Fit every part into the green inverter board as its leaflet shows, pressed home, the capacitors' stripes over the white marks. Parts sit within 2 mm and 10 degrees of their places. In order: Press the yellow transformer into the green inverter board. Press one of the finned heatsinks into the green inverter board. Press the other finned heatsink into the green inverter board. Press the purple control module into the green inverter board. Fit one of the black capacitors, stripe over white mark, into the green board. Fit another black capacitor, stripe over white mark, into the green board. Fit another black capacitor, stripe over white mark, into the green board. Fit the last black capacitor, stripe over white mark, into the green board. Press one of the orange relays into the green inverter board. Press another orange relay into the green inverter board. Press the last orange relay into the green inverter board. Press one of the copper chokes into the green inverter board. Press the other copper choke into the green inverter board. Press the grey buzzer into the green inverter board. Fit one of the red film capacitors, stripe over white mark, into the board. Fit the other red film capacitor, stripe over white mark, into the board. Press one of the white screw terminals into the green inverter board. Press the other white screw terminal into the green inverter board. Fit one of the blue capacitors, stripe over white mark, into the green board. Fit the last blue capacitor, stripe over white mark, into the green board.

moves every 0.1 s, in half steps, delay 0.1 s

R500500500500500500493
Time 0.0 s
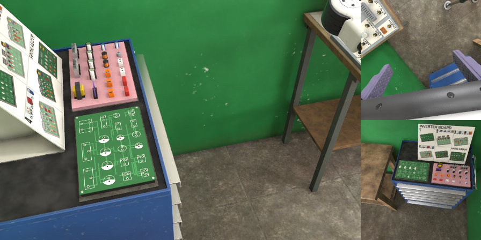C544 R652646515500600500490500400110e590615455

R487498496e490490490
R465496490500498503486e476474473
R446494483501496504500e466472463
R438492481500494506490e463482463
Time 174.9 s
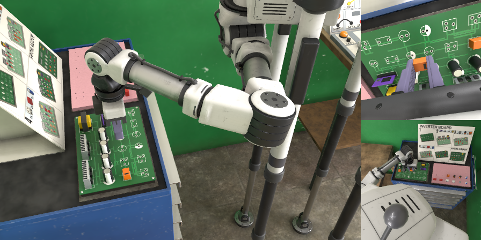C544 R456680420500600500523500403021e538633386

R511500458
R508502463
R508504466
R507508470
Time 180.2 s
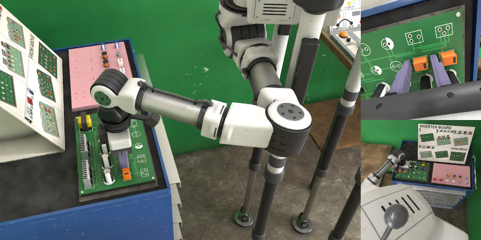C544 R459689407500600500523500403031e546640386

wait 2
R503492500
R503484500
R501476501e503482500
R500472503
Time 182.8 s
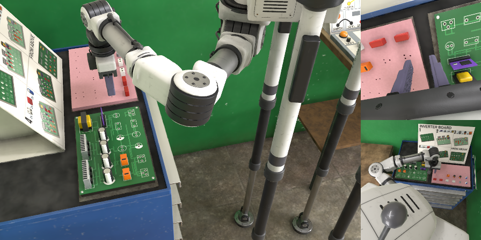C544 R444679468500600499523499403031e496625396

R483502559e445494530
R483498557e449492531
R486500554e454494533
R488500552e458494531
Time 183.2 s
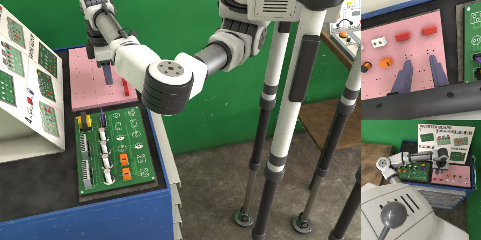C544 R440679480500600499523499403031e485624403

R488502550
R485504547
R485508541
R486510537
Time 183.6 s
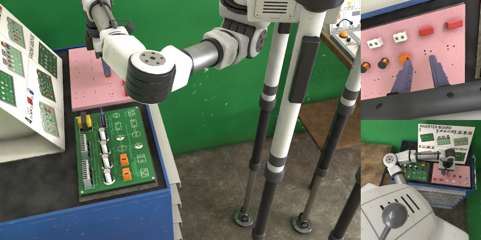C544 R438680490500600499523499403031e476624410

R492516528
R496522521
R499524513
R500524506
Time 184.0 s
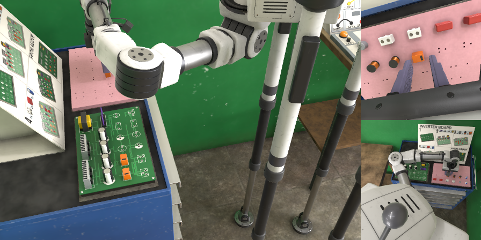C544 R436684496500600500523499403031e472626413

R501522501
R501520501e499504499
R500516500e501500499
R500512500
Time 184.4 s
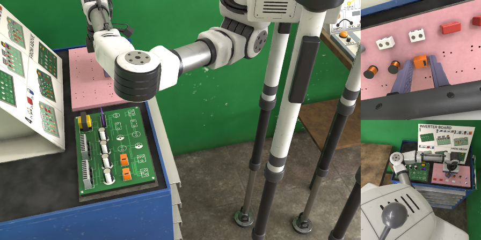C544 R436688496500600500523500403031e472627413

hold
hold
hold
hold
hold
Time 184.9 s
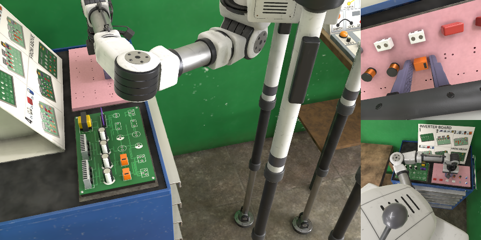C544 R436689496500600500523500403031e472627413

R500500500500500500469
hold
hold
hold
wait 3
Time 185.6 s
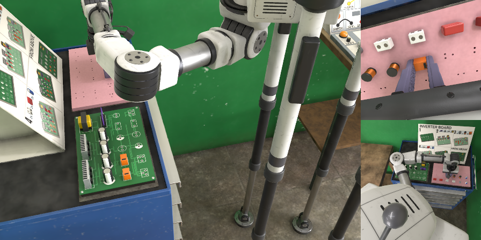C544 R436689496500600500523500403021e472627413

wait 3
R499492499
R499484499
R499476499
R500472500
R501466496
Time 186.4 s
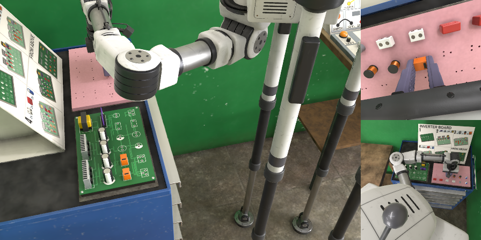C544 R436685496500600500523500403021e472625413

R504466490
R510472479
R514480469
R517488457e537492469
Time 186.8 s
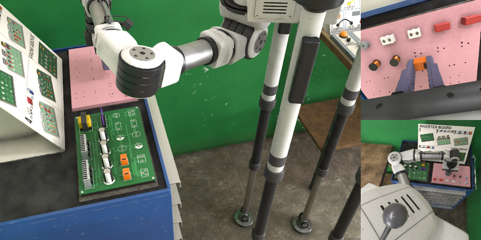C544 R437679493500600500523500403021e476623410

R518492450
R521496445
R524500442
R524500436
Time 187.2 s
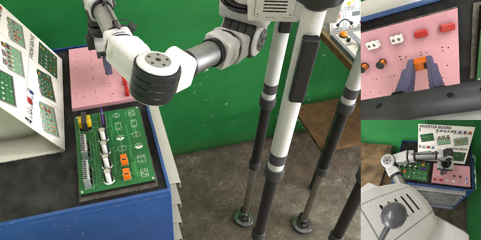C544 R441678483500600500523500403021e486624402

R526500431e569508459
R529502425e578508459
R532502422e583510459
R533502418e587514463
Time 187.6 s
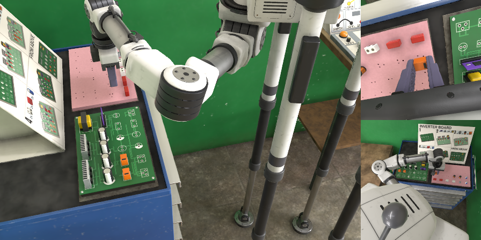C544 R447678468500600500523500403021e502626393

R533504415e592516467
R531504418e588518474
R528502423e582514480
R528500426e578514484
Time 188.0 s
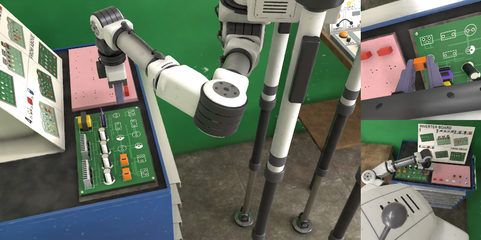C544 R453679451500600500523500403021e520630387

R529498425e579514488
R528498429e572512493
R527500436e565512497
R524500442e557510500
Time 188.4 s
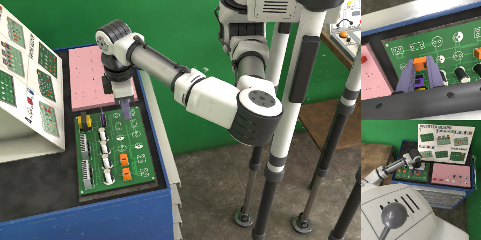C544 R459678436500600500523500403021e535632386

R524502445e552512501
R522500449e548508503
R522500452e545506503
R520498455e541504504
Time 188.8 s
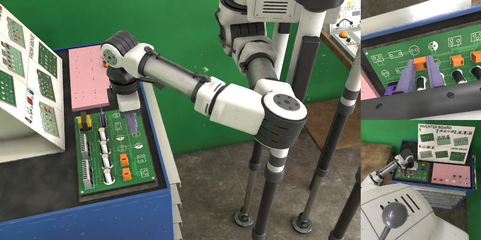C544 R464679424500600500523500403021e546635386

R517498455e538502504
R515502459e535488507
R515502465e535470510
R514508469e528480508
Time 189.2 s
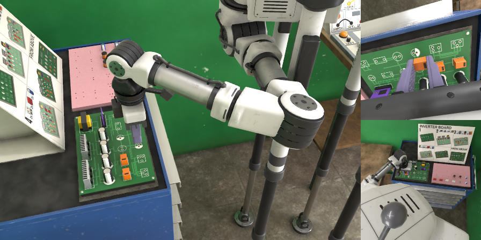C544 R467679415500600500523500403021e553632387

R511510472e523498506
R507518479e514508503
R504520487
R501518496
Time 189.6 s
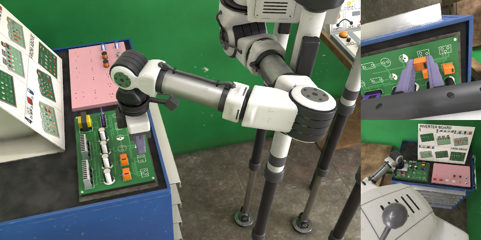C544 R470681410500600500523500403021e557633388

R501518499
R500514500
R499510499
hold
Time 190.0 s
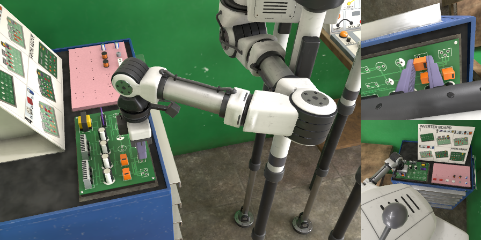C544 R470685410500600500523500403021e557634388

R500502500
hold
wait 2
R499502499
R499504499
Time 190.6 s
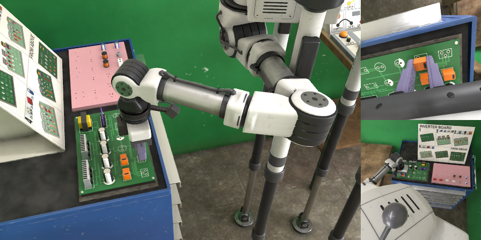C544 R470685410500600500523500403021e557635388

R499506499
R500506497
hold
hold
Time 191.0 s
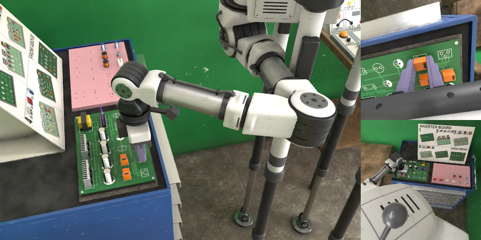C544 R469686409500600500523500403021e557635388

hold
R500502500
R500506500
R500510500
R500512500
hold
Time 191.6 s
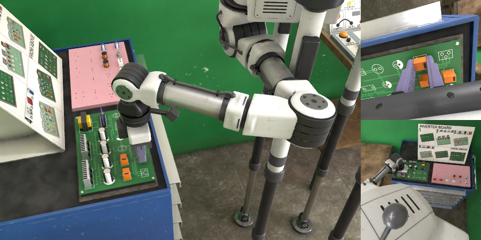C544 R469687409500600500523500403021e557636388

R500508500
hold
R500508500
hold
R500508500
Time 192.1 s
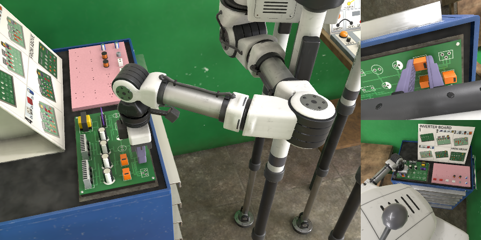C544 R469688409500600500523500403021e557636388

hold
R500508500
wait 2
R500500500
hold
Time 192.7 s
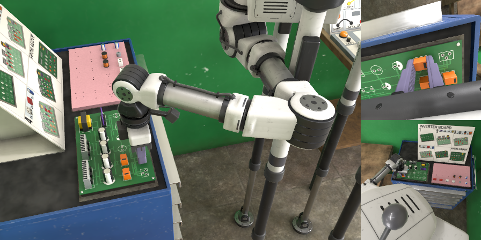C544 R469688409500600500523500403021e557636388

hold
R500498497
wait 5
R499496499500500500514
R499496499500500500510
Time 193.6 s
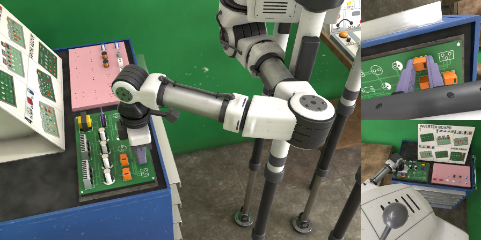C544 R469688409500600500523500403021e557637388

hold
R501498499
hold
hold
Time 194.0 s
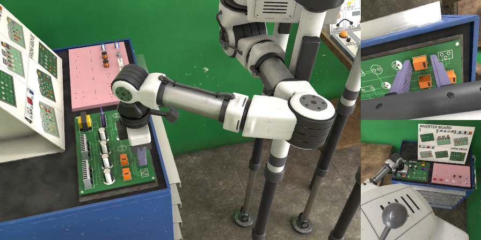C544 R469688409500600500523500403031e557636388

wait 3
R500494500
R500486500
R500478500
R499474501
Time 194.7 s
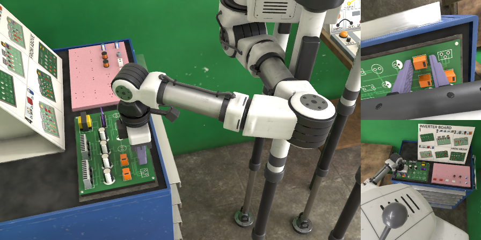C544 R469686409500600500523500403031e557635388

R497472509
R494474517
R490480527
R486488534
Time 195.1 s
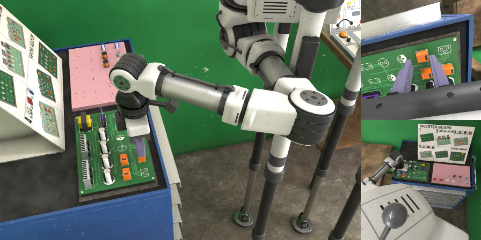C544 R469680411500600500523500403031e554633388

R485494544e470484496
R482498552
R481500557
R478500560
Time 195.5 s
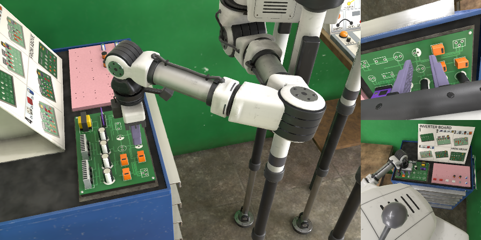C544 R465679421500600500523500403031e547630387

R473500564
R472500568500500500503e436484499
R474498575e434480502
R475496579e428480505
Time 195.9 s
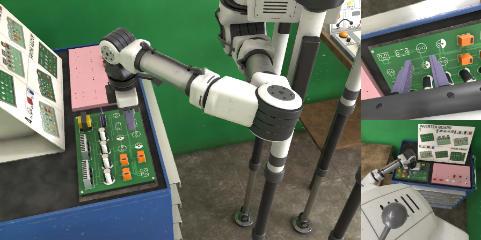C544 R460679434500600499523499403031e534627386

R472496582e419484508
R467500585501500501503e411484513
R465500584501500501495e411484519
R465498581e411482525
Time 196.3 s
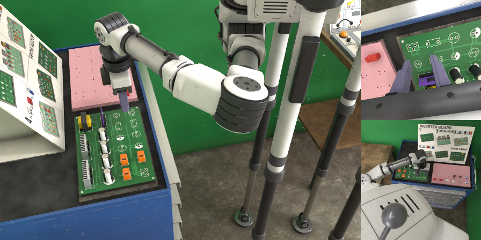C544 R454679452500600500523500403034e516623389

R466496579e412484529
R468498581e414486533
R471500578e418488537
R474500575e424490540
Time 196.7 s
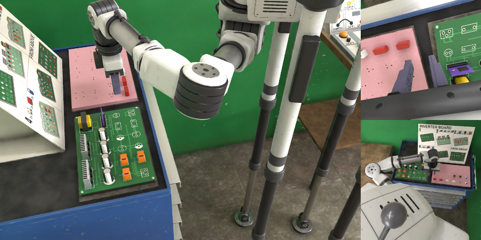C544 R447678469500600500523500403029e498620396

R475500574e430490543
R478502571
R478502565
R479502561
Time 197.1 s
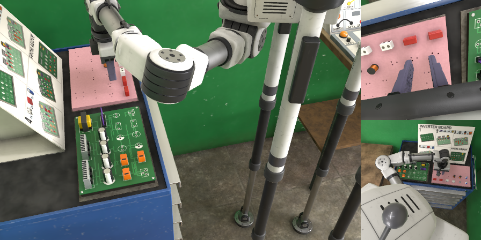C544 R443678484500600500523500403029e484618405

R479500558
R479498555
R480500551e459492541
R482502547e465492538
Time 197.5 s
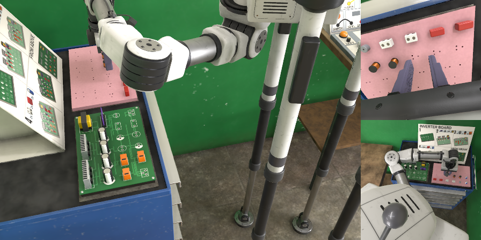C544 R438678496500600500523500403029e474618414

R483504543e468496536
R485506538
R486510534
R487514530
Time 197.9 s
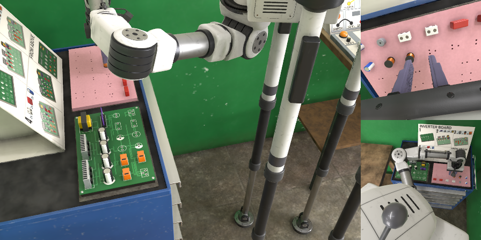C544 R435679504500600500523500403029e468618421

R490520521
R494526511
R497528503
R500526500
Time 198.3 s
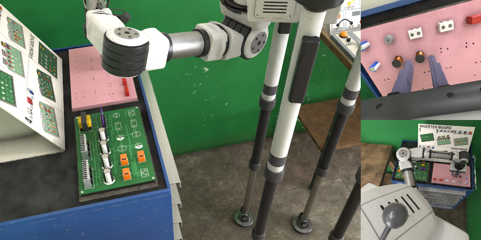C544 R433684508500600500523500403029e465620424

R500520500
R501518501
R501514501
R501510501e499498501
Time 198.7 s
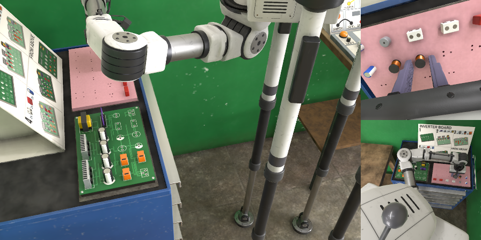C544 R433688508500600500523500403029e464622424

R500506500
hold
hold
hold
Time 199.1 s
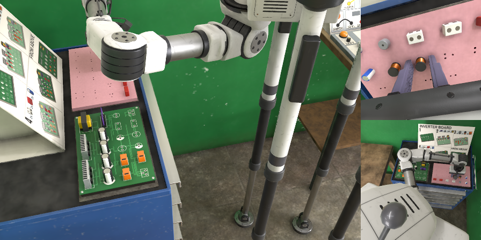C544 R433689508500600500523500403029e464622424

hold
R500500500500500500471
hold
hold
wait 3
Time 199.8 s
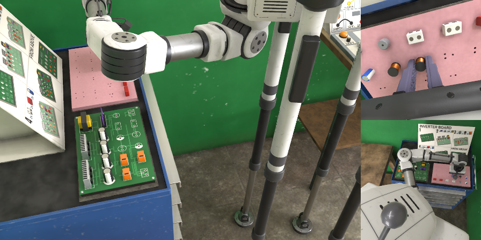C544 R433689508500600500523500403017e464622424

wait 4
R501492499
R501484499
R500476497
R499472499
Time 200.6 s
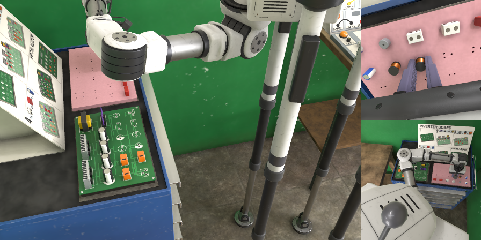C544 R434687508500600500523500403017e465621423

R499466496
R501464490
R506470480
R511482469e525488477
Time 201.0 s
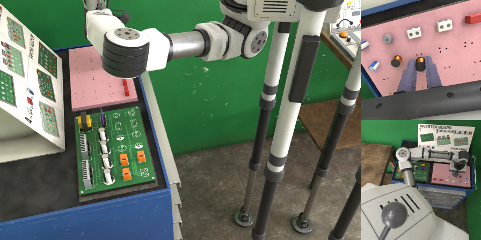C544 R434680507500600500523500403017e467618422

R511490458e532492467
R511496449e535498462
R514500443e541502456
R517502438e548504454
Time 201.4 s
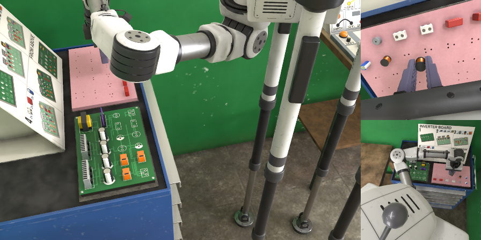C544 R436678497500600500523500403017e474617414

R519498435e552504453
R519496432e556504454
R521498425499500499500e563506453
R522500418e572510450
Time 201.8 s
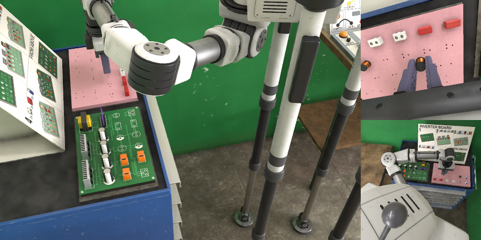C544 R440678484500600500523500403017e486619404

R522498412e578510450
R525500412e580512456
R524500416e579512460
R521498419e575512467
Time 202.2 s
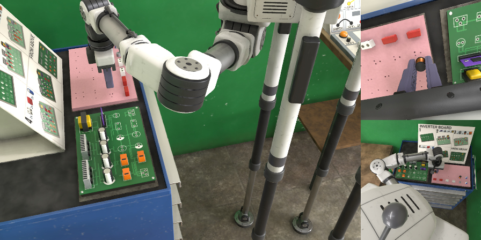C544 R444678466500600500523500403017e503621394

R518498422e571510474
R518500425e568512477
R517500429e564510481
R518500433e559508486
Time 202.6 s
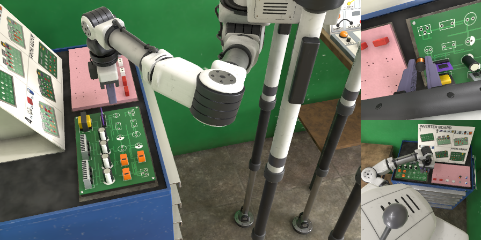C544 R448678450500600500523500403017e517624389

R519504438e557512488
R517504441e552512490
R514504443e547510493
R512500445e544508496
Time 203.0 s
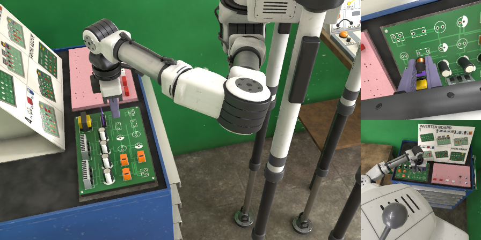C544 R452678437500600500523500403017e528626387

R512500448e540508497
R512500453e537506497
R513502459
R511504463
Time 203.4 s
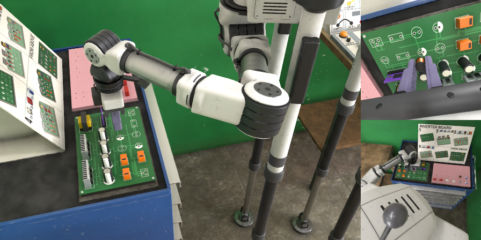C544 R454679426500600500523500403017e536628386

R508508466
R507512470
R504518479
R501520487
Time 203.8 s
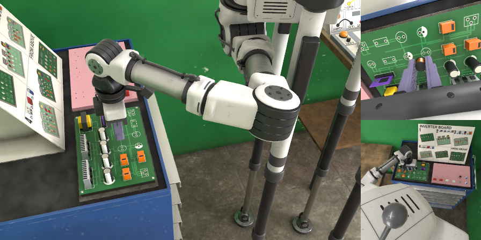C544 R456681419500600500523500403017e540630386

R500520494
R501518499
R503516500
R500512500
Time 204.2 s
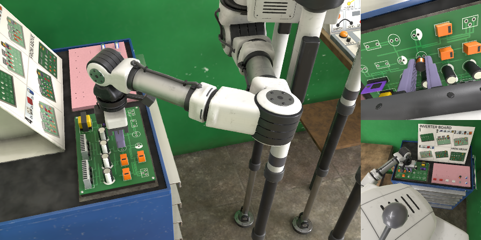C544 R456685418500600500523500403017e540632386

hold
hold
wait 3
R501502499
R501502496
